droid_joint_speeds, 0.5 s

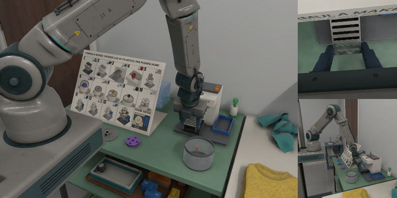R joints 54 51 18 112 -23 5 -21, 484 -290 68, 30 0 -95, -1 -100 0, 51. Torso joints 615. Base. Camera -264 -489 582, 79 40 -47, 45 -89 0

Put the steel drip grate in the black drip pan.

[-0.05, 0.05, 0.00, -0.11, 0.02, 0.06, 0.02, 0.58, 0.000, 0.000, 0.000, 0.000]
